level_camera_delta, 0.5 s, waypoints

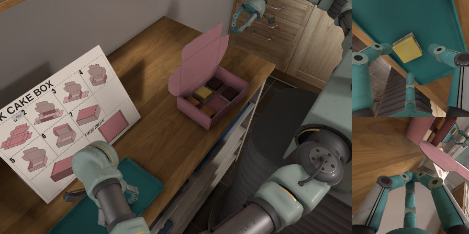R 256 672 987, -60 59 -55, -43 -81 -40, 0, tips 0 -3 146, 2 7 147, -8 4 146. L -163 758 290, 1 100 0, -73 0 68, 72, tips 0 44 147, 38 -22 146, -38 -22 146. Base. Camera 1686, 1 78 62, 100 -1 0

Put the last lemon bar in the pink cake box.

R500500500500500500533t500523484i472479473m529484475 L500537498500499501501t500500500i500500500m500500500 B500500500
